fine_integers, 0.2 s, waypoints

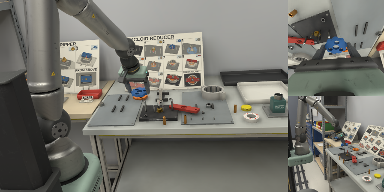R 427 -199 107, 40 -6 -92, 19 98 1, 73. Base. Camera -603 -403 518, 91 16 -39, 14 -99 -10
42744,-19856,10666,2617,27161,-360,7260,0,0,0

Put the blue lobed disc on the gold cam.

42373,-23364,10690,6943,26911,-1136,6299,1,6,0
